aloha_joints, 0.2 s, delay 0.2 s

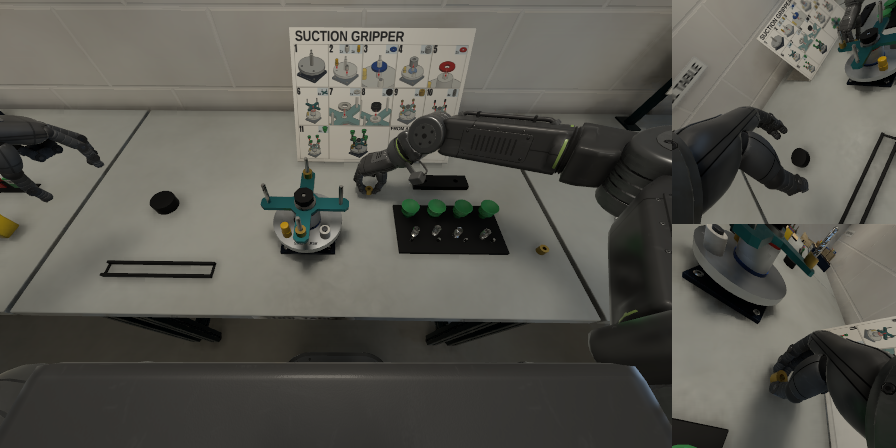R joints 88 40 -105 93 107 -41 -32, 527 -80 23, 0 0 -100, 26 97 0, 12, tips 12 25 105, 20 49 105, 5 51 106, -8 34 51, -18 33 46. L joints 125 103 -99 121 100 -78 -4, 381 400 222, 0 0 -100, -91 42 0, 64, tips 12 -1 105, 20 -78 105, 5 -78 105, -9 -34 56, -18 -33 50. Torso joints 687. Base. Head 0 57. Camera 123 1 494, 54 0 -84, 0 -100 0
[2.178, 1.791, -1.723, 2.112, 1.742, -1.369, -0.071, 0.79, 0.012, -0.001, 0.105, 0.020, -0.078, 0.105, 0.005, -0.078, 0.105, -0.009, -0.034, 0.056, -0.018, -0.033, 0.050, 1.537, 0.699, -1.826, 1.628, 1.867, -0.711, -0.567, 0.15, 0.012, 0.025, 0.105, 0.020, 0.049, 0.105, 0.005, 0.051, 0.106, -0.008, 0.034, 0.051, -0.018, 0.033, 0.046, 0.687, 0.000, 0.000, 0.000, 0.001, 0.999]

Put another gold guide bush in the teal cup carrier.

[2.179, 1.793, -1.726, 2.113, 1.741, -1.368, -0.072, 0.80, 0.012, -0.001, 0.105, 0.019, -0.078, 0.105, 0.005, -0.078, 0.105, -0.009, -0.034, 0.056, -0.018, -0.033, 0.050, 1.665, 0.665, -1.769, 1.683, 1.956, -0.847, -0.560, 0.00, 0.013, 0.032, 0.104, 0.019, 0.046, 0.104, 0.005, 0.047, 0.105, -0.008, 0.034, 0.050, -0.018, 0.034, 0.045, 0.688, 0.000, 0.000, 0.000, 0.001, 0.999]
